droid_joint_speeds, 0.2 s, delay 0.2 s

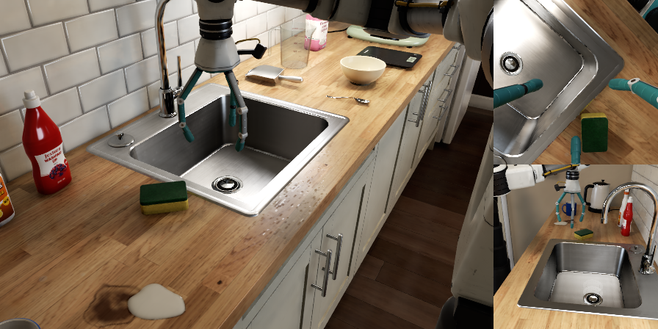R joints 68 55 -61 96 -101 102 120, 512 -275 129, -1 0 -100, -10 99 0, 108, tips 0 -60 200, 52 30 200, -52 30 200. Torso joints 456. Camera 103 406 557, 38 -75 -53, -89 -46 0

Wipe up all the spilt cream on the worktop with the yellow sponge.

[0.03, -0.53, -0.10, -0.51, -0.18, -0.12, -0.06, 0.38, 0.000, 0.000, 0.000, 0.000, 0.000, 0.000, 0.000, 0.000, 0.000, 0.000]
